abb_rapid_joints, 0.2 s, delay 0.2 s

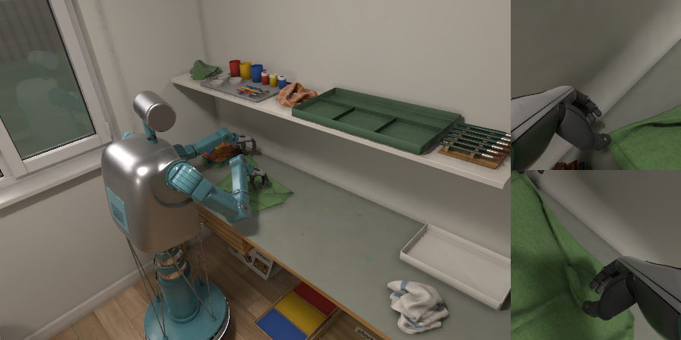R joints 41 9 -44 97 -1 -93 55, 540 -83 838, 0 0 -100, 98 -21 0, 26, tips 15 26 124, 21 68 125, 4 68 125. L joints 55 11 -25 61 14 -50 15, 730 192 877, 28 -2 -96, -96 8 -28, 37, tips 15 -21 125, 21 -73 126, 4 -72 126. Torso joints 287. Base. Camera -426 -1248 1875, 54 66 -52, 74 -67 -9
T_ROB_R: MoveAbsJ [41.3,9.4,-44.4,97.3,-0.9,-93.4,54.6], vmax, fine, tool0;
T_ROB_R: g_MoveTo 26.4;
T_ROB_R: Set_thumb [15.1,26.2,124.2];
T_ROB_R: Set_index [21.0,67.7,125.4];
T_ROB_R: Set_middle [4.1,67.5,125.0];
T_ROB_L: MoveAbsJ [55.4,10.8,-25.1,61.2,13.7,-50.4,14.8], vmax, fine, tool0;
T_ROB_L: g_MoveTo 36.7;
T_ROB_L: Set_thumb [14.8,-20.8,124.8];
T_ROB_L: Set_index [21.5,-72.6,125.7];
T_ROB_L: Set_middle [3.8,-72.3,125.6];
Set_torso [287.2];
Set_base [0.0,0.0,0.0];

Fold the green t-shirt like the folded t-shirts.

T_ROB_R: MoveAbsJ [40.4,7.5,-44.5,94.9,-4.6,-94.5,59.0], vmax, fine, tool0;
T_ROB_R: g_MoveTo 21.5;
T_ROB_R: Set_thumb [15.1,28.7,123.7];
T_ROB_R: Set_index [21.0,64.9,124.9];
T_ROB_R: Set_middle [4.1,67.0,125.0];
T_ROB_L: g_MoveTo 36.4;
T_ROB_L: Set_thumb [14.7,-21.1,124.8];
T_ROB_L: Set_index [21.4,-71.9,125.8];
T_ROB_L: Set_middle [3.9,-71.6,125.6];
Set_base [0.1,0.0,0.0];
